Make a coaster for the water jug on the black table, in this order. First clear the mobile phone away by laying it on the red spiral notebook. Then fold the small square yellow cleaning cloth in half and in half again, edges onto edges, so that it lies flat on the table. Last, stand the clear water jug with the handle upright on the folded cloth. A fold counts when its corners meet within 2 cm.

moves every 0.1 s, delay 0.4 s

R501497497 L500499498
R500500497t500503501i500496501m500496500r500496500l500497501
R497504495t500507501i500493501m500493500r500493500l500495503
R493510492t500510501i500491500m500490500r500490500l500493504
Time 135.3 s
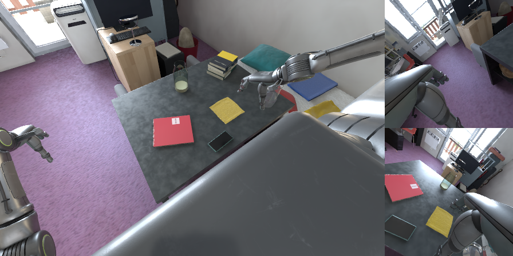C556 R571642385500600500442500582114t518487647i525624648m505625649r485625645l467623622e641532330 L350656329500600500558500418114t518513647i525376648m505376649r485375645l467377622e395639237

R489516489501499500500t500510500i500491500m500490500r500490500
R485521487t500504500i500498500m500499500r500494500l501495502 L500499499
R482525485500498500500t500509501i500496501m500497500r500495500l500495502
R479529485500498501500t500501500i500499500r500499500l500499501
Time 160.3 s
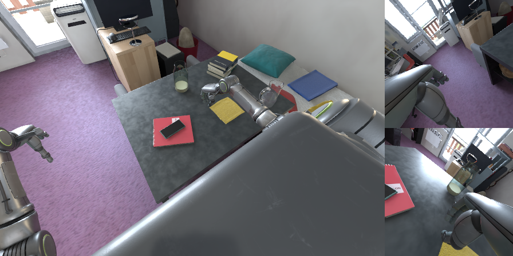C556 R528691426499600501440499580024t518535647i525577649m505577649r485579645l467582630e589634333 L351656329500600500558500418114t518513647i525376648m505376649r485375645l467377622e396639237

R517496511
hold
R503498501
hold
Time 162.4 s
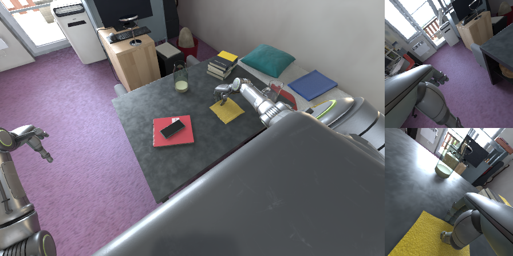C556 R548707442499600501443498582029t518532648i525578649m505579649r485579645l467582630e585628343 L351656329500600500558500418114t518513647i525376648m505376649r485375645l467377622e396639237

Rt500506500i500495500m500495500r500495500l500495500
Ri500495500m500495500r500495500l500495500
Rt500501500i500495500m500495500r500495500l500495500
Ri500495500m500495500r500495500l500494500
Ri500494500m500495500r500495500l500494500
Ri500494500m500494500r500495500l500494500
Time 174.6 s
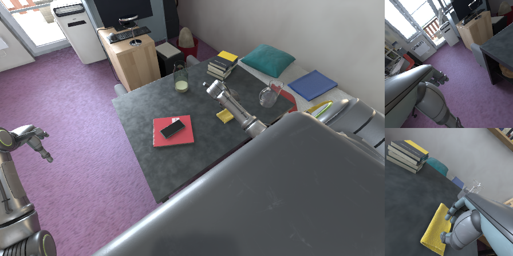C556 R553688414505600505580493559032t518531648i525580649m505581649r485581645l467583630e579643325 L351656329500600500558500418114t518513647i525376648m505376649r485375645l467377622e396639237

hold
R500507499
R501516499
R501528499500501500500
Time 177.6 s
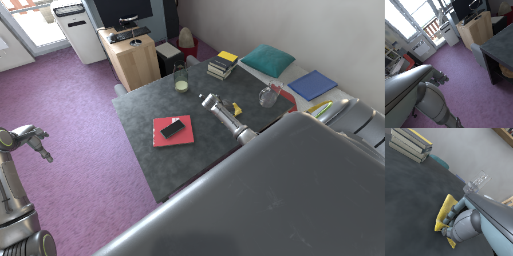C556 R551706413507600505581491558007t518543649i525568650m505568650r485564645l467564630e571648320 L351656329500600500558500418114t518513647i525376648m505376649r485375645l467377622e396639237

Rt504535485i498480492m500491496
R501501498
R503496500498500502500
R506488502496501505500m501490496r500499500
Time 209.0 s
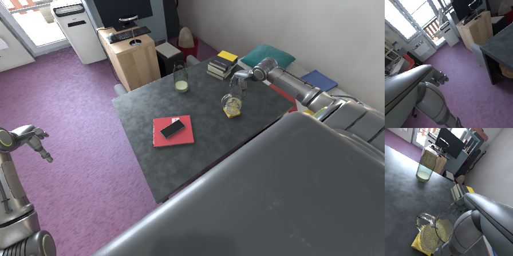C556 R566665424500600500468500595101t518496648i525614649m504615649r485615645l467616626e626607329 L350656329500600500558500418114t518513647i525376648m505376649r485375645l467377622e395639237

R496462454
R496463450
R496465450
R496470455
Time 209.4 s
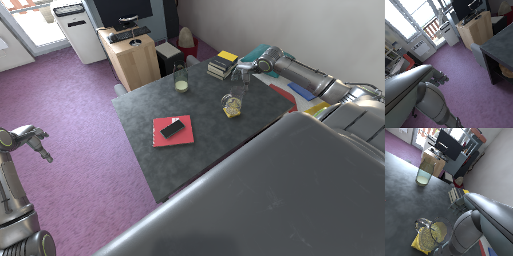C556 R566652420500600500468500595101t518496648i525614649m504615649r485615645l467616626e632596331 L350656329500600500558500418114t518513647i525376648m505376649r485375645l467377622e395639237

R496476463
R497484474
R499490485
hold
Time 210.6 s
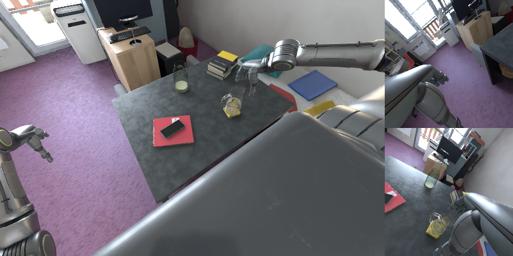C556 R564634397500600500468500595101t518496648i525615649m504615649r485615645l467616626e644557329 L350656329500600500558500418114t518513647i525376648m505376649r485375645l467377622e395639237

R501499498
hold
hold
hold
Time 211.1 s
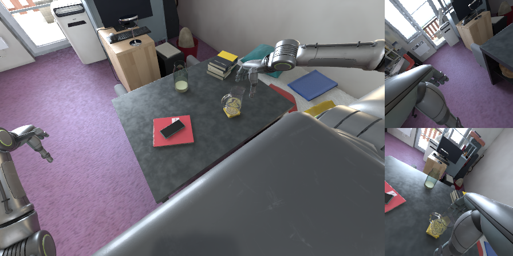C556 R564634397500600500468500595101t518496648i525615649m504615649r485615645l467616626e644557329 L350656329500600500558500418114t518513647i525376648m505376649r485375645l467377622e395639237

done
